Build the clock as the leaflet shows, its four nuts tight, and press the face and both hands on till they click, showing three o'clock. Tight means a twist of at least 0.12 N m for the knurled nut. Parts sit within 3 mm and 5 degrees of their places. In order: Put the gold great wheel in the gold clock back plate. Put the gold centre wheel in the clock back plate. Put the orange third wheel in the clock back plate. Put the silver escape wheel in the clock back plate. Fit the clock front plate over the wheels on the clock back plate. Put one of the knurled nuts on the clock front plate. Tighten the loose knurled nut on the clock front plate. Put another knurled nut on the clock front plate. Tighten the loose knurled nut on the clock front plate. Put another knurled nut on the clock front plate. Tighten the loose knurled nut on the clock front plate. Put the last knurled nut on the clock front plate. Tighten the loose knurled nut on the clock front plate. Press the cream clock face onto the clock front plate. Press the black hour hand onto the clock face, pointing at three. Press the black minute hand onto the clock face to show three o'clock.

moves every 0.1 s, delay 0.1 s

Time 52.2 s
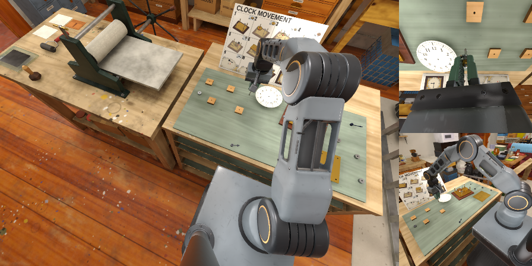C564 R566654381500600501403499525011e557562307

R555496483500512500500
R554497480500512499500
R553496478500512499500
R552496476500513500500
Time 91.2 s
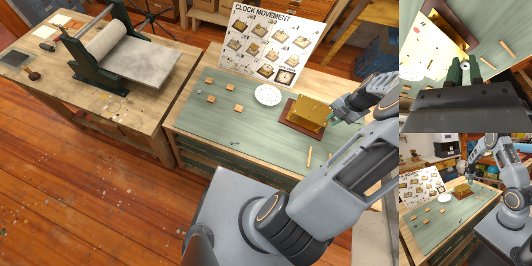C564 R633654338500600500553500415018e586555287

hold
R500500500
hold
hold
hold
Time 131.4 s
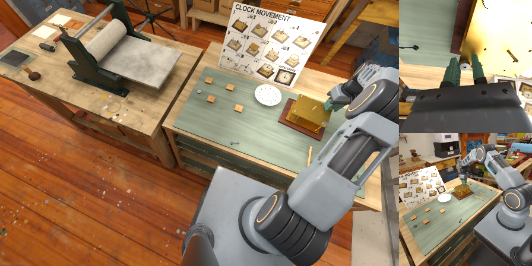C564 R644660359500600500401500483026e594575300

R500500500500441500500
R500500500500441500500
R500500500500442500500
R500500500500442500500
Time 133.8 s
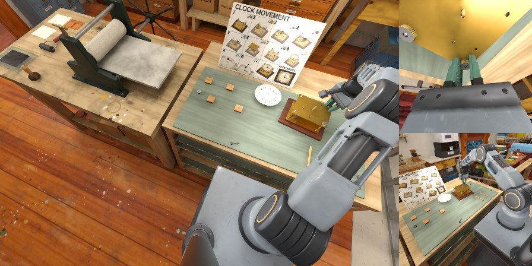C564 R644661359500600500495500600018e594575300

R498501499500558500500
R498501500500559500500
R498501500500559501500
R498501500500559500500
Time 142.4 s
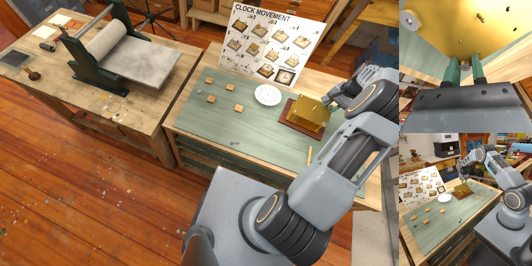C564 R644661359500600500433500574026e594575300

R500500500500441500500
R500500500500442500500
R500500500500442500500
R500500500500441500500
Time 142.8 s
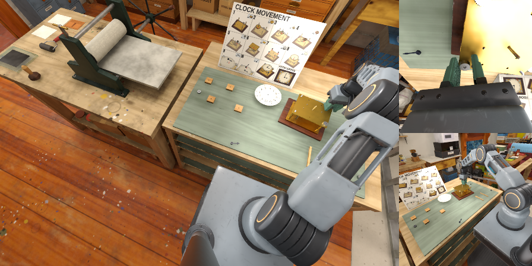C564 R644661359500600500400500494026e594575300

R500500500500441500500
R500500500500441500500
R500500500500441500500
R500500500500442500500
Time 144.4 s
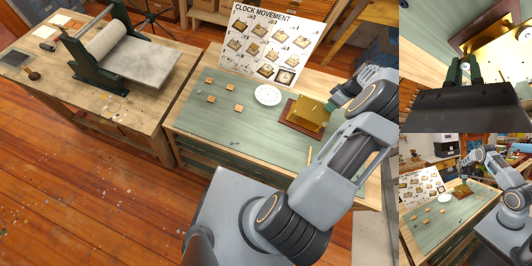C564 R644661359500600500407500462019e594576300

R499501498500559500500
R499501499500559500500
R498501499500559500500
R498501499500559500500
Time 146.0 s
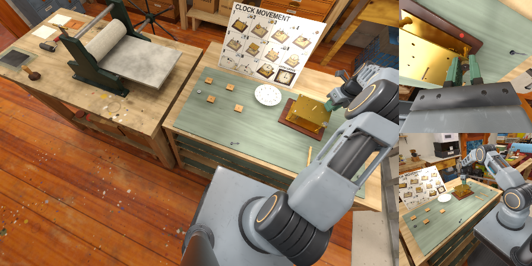C564 R644661359500600500600500494018e594576300

R498501499499534500500
hold
R498501499
R498501499500500500500
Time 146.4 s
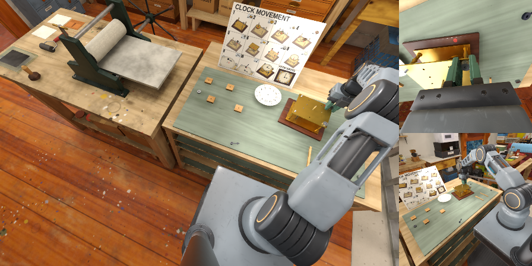C564 R644661359500600500589500453018e594576300

hold
hold
R498501499500497500515
R498501499500490501508
R498501499500471500500
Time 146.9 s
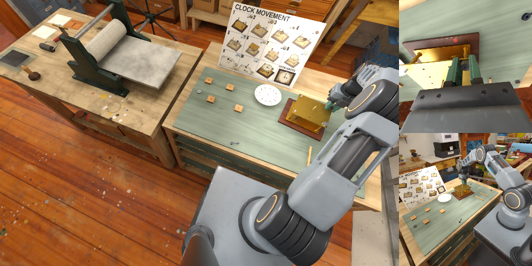C564 R644661359500600500591500459019e594576300

R499501499500453500500
R501501500500446500500
R500501500500444500500
R499501500499444500500
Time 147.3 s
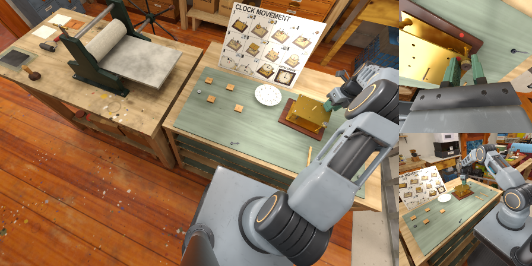C564 R644661359500600500594500534026e594575300

R500501501500444500500
R500501500500445500500
R501501499500445500500
R501501500500444500500
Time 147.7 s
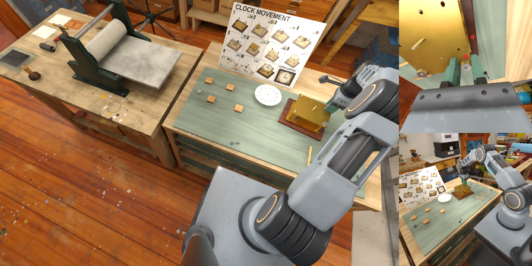C564 R644661359500600500537500593026e594575300

R500501500499444500500
R500501500499444500500
R500501500500444500500
R499501499500445500500
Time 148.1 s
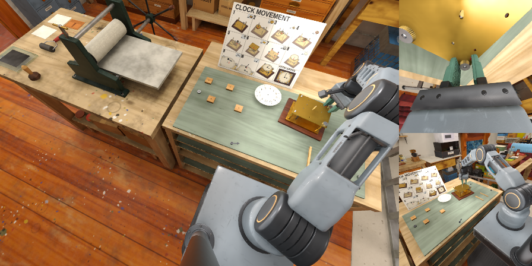C564 R644661359500600500454500589026e594576300

R499501499500445500500
R500501500499444500500
R500501499499444500500
R500501499500445500500
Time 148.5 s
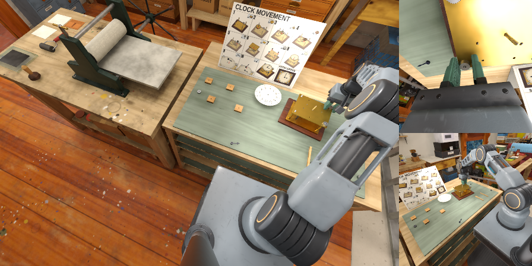C564 R644661359500600500403500524025e594575300

R499501500500449500475
R500501500500471500500
R501501500500498500500
R501501499500525500500
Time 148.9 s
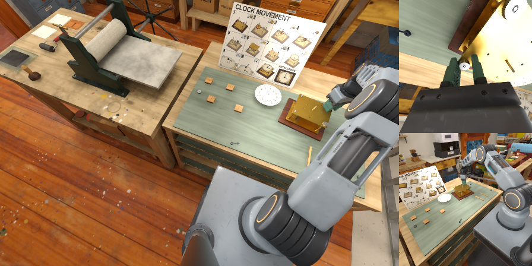C564 R644661359500600500402500481022e594575300

R500501500500546500500
R499501500500555500500
R499501500500557500500
R499501500500557500500
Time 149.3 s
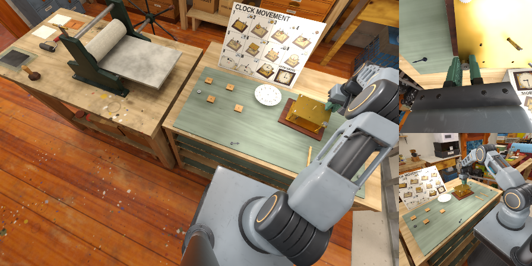C564 R644661359500600500415500553018e594575300

R499501500500557500500
R499501500500557500500
R499501500500557500500
R499501500500557500500
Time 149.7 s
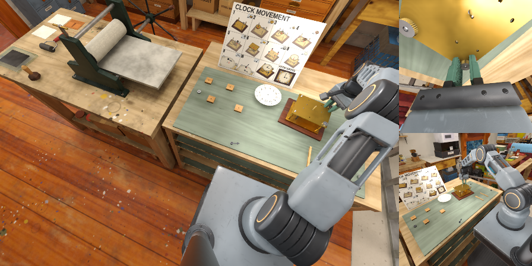C564 R644661359500600500484500599018e594575300

R499501500500557500500
R499501500500557500500
R499501500500557500500
R499501500500557500500
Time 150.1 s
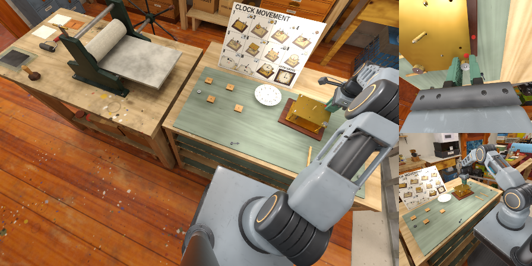C564 R644661359500600500564500577018e594575300

R499501500500557500500
R499501500500556500500
R499502500500556500500
R499502500500557500500
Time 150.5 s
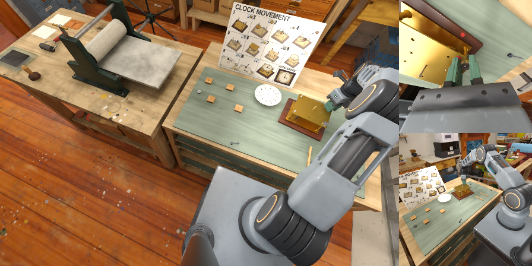C564 R644661359500600500600500503018e594575300

R499502500500553500500
R499502500500533500500
hold
R499502500500503500500
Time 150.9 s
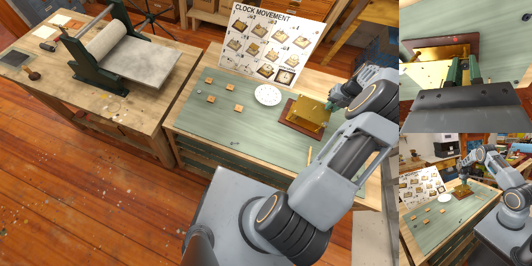C564 R644661359500600500589500455018e594575300

hold
hold
R499502500500498500514
R499502500500492500508
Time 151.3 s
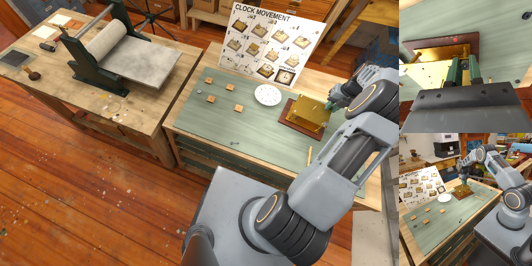C564 R644661359500600500589500455018e594575300

R499502500500476500500
R499502500500460500500
R499502500500452500500
R500502499499450500500
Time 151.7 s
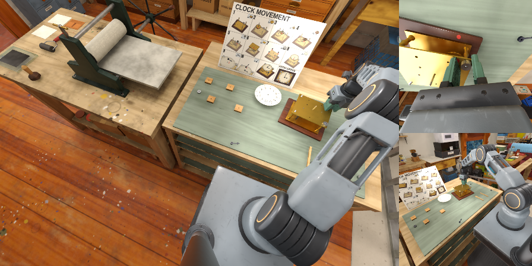C564 R644661359500600500600500507026e594575300

R500502500499450500500
R500502500500451500500
R500502499500451500500
R500502499499451500500
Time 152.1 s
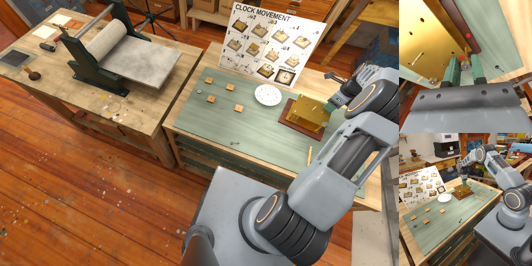C564 R644661359500600500568500573025e594575300

R501502499499451500500
R501502499500451500500
R501502498500451500500
R500502499499455500474
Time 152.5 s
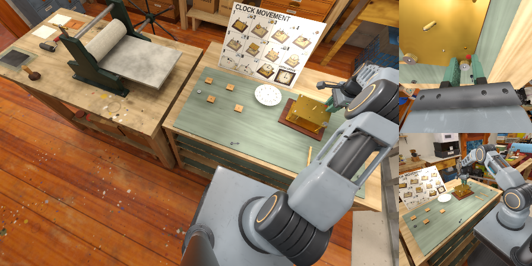C564 R644661359500600500500500600025e594575300

R501502499499474500500
R500502499500498500500
R499502499500522500500
R500502500499540500500
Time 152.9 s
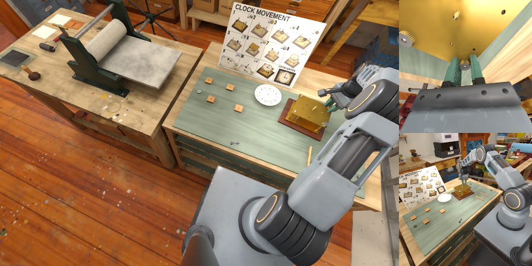C564 R644661359500600501492499600019e594575300

R500502501499547500500
R500502500500549500500
R500502500500550500500
R500502500500550500500
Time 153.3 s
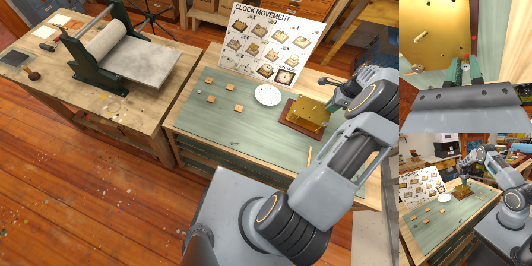C564 R644661359500600500559500580019e594576300

R500502500500549500500
R500502500500549500500
R499502500500549500500
R499502500500546500500
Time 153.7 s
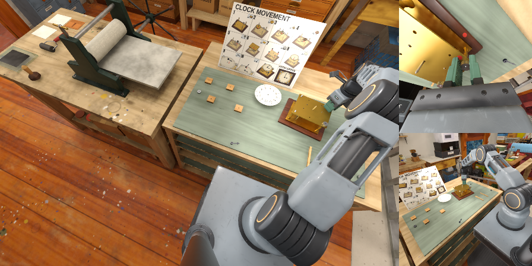C564 R644661359500600500598500521019e594576300

R499502500500530500500
hold
hold
hold
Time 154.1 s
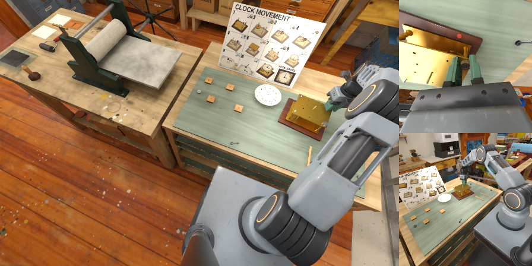C564 R644661359500600500600500496019e594576300

R499502500500502500515
R499502500500501500508
hold
hold
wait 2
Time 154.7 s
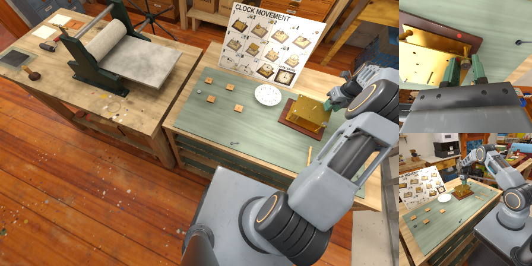C564 R644661359500600500600500495027e594575300

R500497501
R500489500
R505483493500494500507
R514486480500482500500
R521495469500472500500
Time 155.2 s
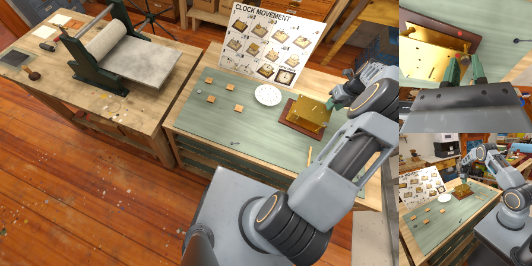C564 R645656356500600500600500503028e595572297

R525503461500465500500
R524509456500462500500
R522512454500461500500
R519513453500460500500
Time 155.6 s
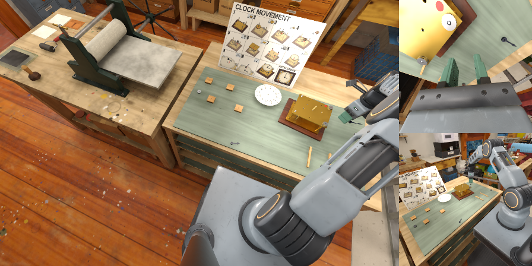C564 R656659338500600500584500554034e600568288

R516514453500460500500
R513514453499461500500
R511514453499461500500
R509514452500461500500
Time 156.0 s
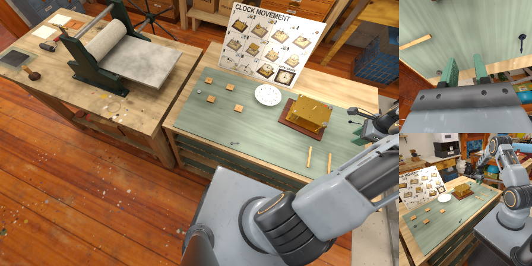C564 R662664320500600500546500589034e603566282

R506515452500460500500
R502514454500462500500
R500513458499465500500
R499511465499471500500
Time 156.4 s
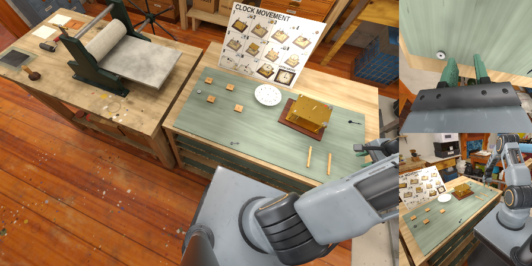C564 R664671296500600500482500598034e607564270

R498509475500478500500
R498505485500486500500
R499502493
hold
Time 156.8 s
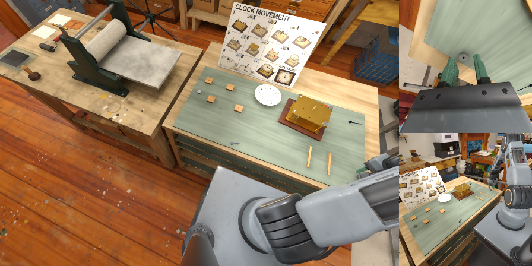C564 R664674287500600500454500589034e608563267

hold
R501506501
R501512501
R500514500
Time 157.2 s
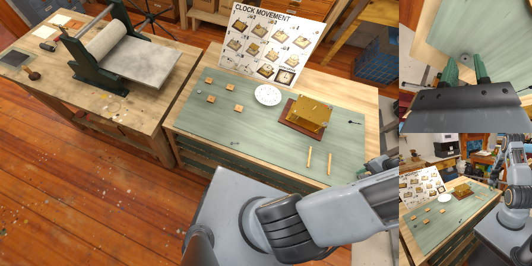C564 R664676287500600500454500589034e609565268

R500512500
hold
hold
R500500500500500500466
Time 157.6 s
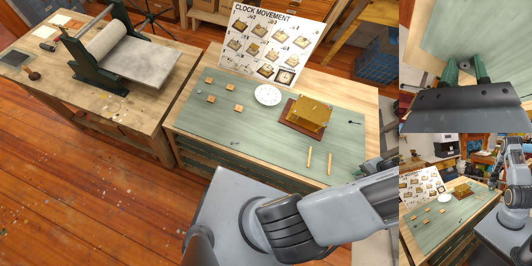C564 R664680287500600500454500589034e610567268

hold
hold
hold
hold
hold
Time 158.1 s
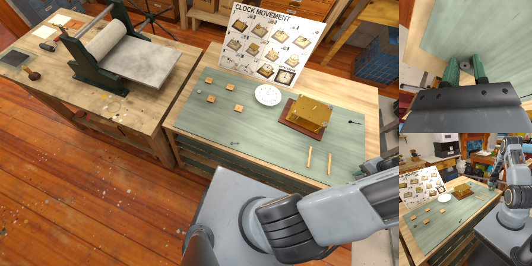C564 R664680287500600500454500589021e611567268

hold
hold
R500499500
R500493500
R500486500
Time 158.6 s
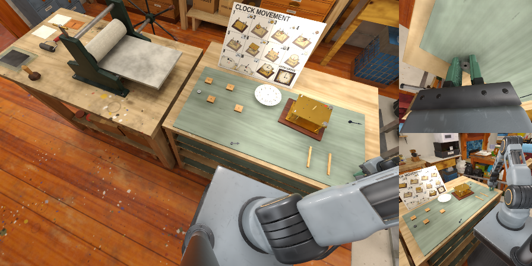C564 R664679287500600500454500589019e610566268

R500484500
R500487500
R500492500
hold
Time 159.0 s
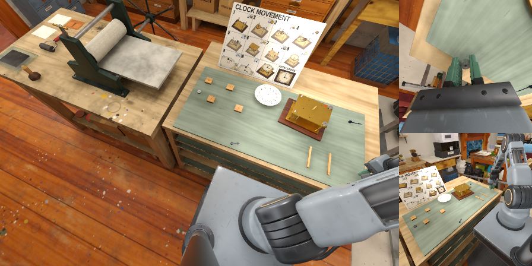C564 R664674287500600500454500589019e608563267

hold
hold
R498495506500493500500
R495489513500485500500
R491486522500475500500
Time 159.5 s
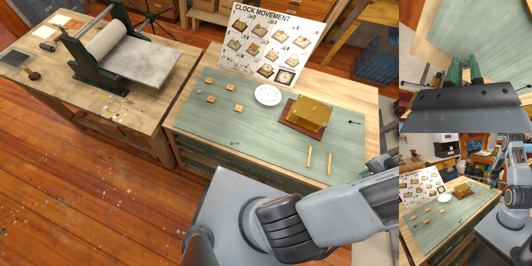C564 R664672289500600500448500585019e606562268

R488486529500465500500
R484486536500457500500
R481486539500452500500
R478487539500450500500
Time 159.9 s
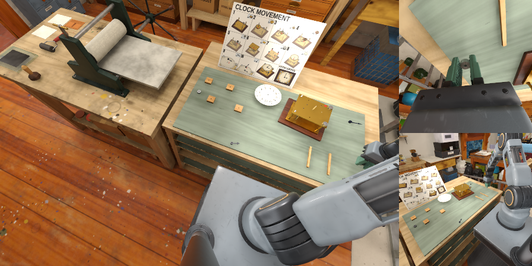C564 R658666302500600500410500544019e600558274

R477487538500450500500
R475487537500451501500
R473488536500450501500
R472488535501450500500
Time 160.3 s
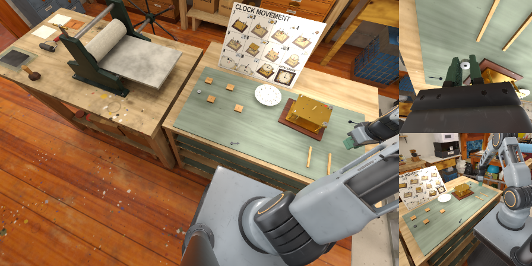C564 R647660319500600500405500469019e593556281

R470489534500450500500
R469490532500450500500
R468490531500450501500
R466490529500451501500
